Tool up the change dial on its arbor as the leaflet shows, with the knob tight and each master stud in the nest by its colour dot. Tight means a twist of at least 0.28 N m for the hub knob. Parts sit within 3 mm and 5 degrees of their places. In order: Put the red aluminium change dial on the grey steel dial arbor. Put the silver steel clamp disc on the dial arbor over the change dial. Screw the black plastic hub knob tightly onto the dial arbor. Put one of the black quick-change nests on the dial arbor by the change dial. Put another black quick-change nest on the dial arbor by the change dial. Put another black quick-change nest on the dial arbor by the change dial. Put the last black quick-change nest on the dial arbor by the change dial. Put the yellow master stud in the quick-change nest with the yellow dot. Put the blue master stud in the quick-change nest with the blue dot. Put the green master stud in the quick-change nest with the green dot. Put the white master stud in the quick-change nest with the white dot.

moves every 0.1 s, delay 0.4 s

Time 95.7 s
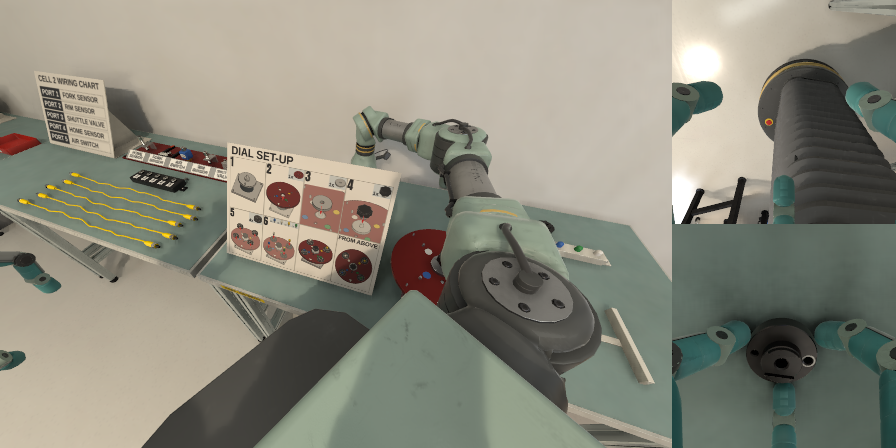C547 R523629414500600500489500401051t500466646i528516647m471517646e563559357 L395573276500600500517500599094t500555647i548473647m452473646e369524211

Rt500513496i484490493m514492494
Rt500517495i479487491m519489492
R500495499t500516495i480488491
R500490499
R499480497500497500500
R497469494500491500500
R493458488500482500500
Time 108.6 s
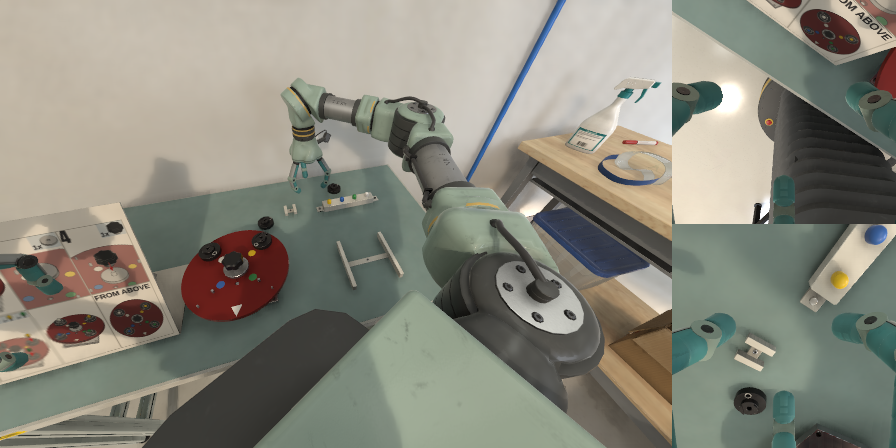C547 R481608399500600499532499405074t500455647i539522647m461522646e541550361 L395574276500600500517500599094t500555647i548473647m452473646e369524211

R511526511
R505517503501501500500
hold
R500501498
hold
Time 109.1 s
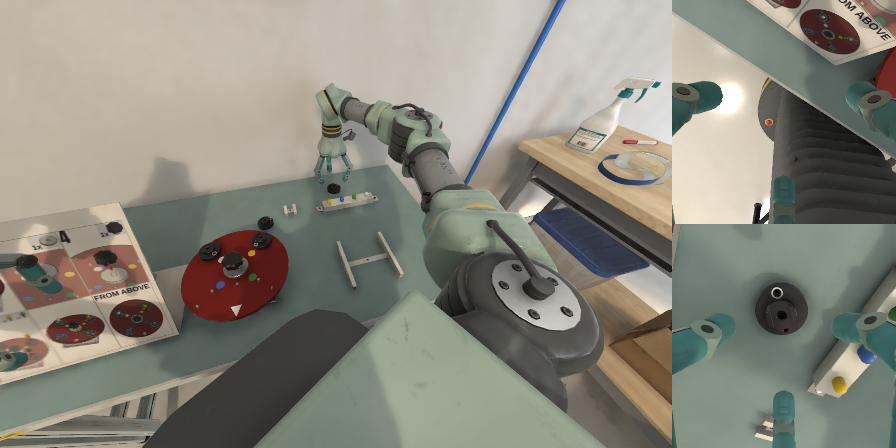C547 R497617417500600499520499402074t500455647i539522647m461522646e540554360 L395574276500600500517500599094t500555647i548473647m452473646e369524211

hold
hold
hold
R499498498
R499498497
hold
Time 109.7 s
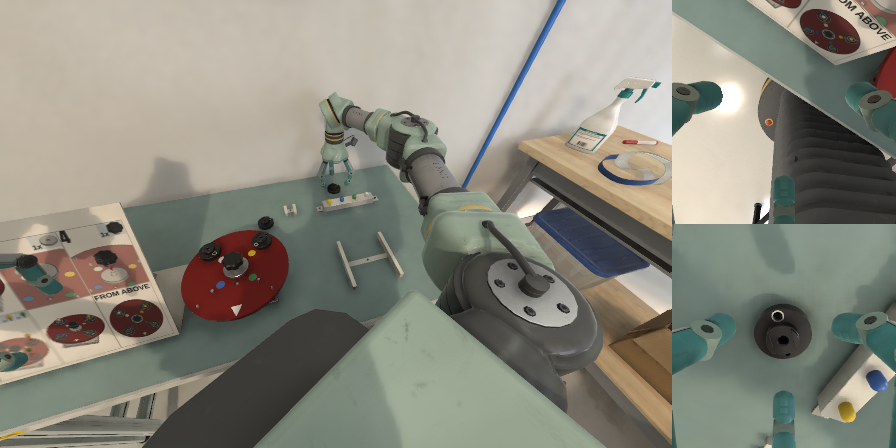C547 R499622419500600500520500402074t500455647i539522647m461522646e539557360 L395574276500600500517500599094t500555647i548473647m452473646e369524211

hold
R500498498
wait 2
R501506498t500505500i496498500m504498500
R501514497
R501522497t500505500i496498500m504498500
R501522498t500505500i496498500m504498500
